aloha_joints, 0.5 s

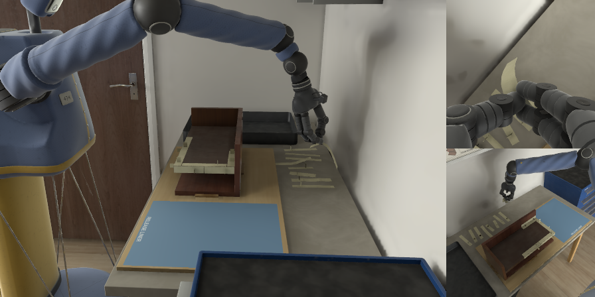R joints 117 17 -126 72 -59 17 -71, 1041 -121 203, 33 1 -94, -73 -63 -27, 0, tips 0 -6 175, 15 4 177, -15 5 178. Torso joints 609. Base. Camera 815 -1462 649, -6 94 -34, 100 7 0
[2.047, 0.290, -2.199, 1.259, -1.027, 0.301, -1.241, 0.00, 0.000, -0.006, 0.175, 0.015, 0.004, 0.177, -0.015, 0.005, 0.178, 0.609, 0.000, 0.000, 0.000]

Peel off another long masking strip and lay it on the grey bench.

[1.906, 0.256, -2.177, 1.087, -1.040, 0.300, -1.535, 0.00, 0.000, 0.000, 0.172, 0.015, -0.001, 0.175, -0.015, 0.001, 0.176, 0.610, 0.000, 0.000, 0.000]
